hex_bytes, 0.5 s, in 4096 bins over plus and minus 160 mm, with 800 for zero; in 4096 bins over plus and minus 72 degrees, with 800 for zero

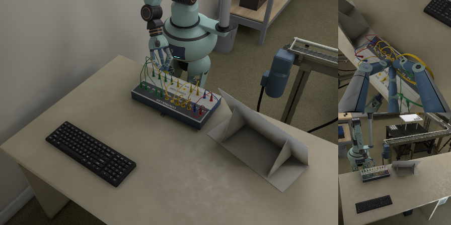R -32 908 1176, 19 83 -52, -86 40 32, 7, tips 0 -18 147, 9 -2 142, -8 -2 141. Base. Camera 1147, 0 71 70, 100 0 0

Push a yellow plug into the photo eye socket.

5636A68B25797245C5F2D800800800800800800800800800800800800
